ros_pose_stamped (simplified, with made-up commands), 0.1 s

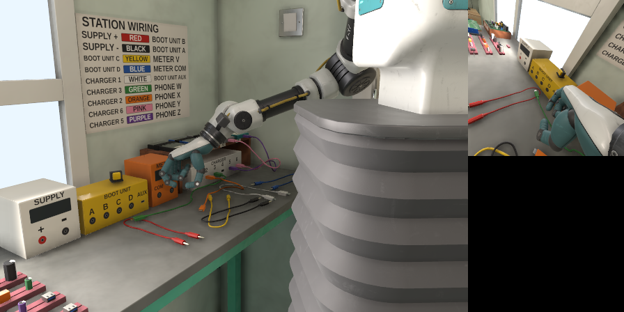R 364 -392 64, 11 28 -95, 99 -2 11, 9, tips 18 30 107, 18 64 108, 7 44 74, -10 40 66, -21 39 59. Base. Camera 260 521 361, -3 -97 -23, -100 3 0
pose: {position: {x: 0.3643, y: -0.3918, z: 0.0637}, orientation: {x: -0.700, y: -0.699, z: -0.137, w: 0.061}}
gripper: {position: 0.0089}
thumb: {thumb_x: 0.0178, thumb_y: 0.0301, thumb_z: 0.1067}
index: {index_x: 0.0176, index_y: 0.0643, index_z: 0.1077}
middle: {middle_x: 0.0065, middle_y: 0.0437, middle_z: 0.0742}
ring: {ring_x: -0.0098, ring_y: 0.0401, ring_z: 0.0659}
little: {little_x: -0.0214, little_y: 0.0389, little_z: 0.0593}
base: {forward: 0.0000, left: 0.0000, turn_left: 0.000}

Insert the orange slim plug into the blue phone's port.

pose: {position: {x: 0.3644, y: -0.3920, z: 0.0637}, orientation: {x: -0.700, y: -0.698, z: -0.137, w: 0.061}}
gripper: {position: 0.0088}
thumb: {thumb_x: 0.0179, thumb_y: 0.0302, thumb_z: 0.1068}
index: {index_x: 0.0175, index_y: 0.0648, index_z: 0.1075}
middle: {middle_x: 0.0062, middle_y: 0.0439, middle_z: 0.0737}
ring: {ring_x: -0.0099, ring_y: 0.0401, ring_z: 0.0658}
little: {little_x: -0.0209, little_y: 0.0392, little_z: 0.0591}
base: {forward: -0.0001, left: 0.0002, turn_left: -0.003}
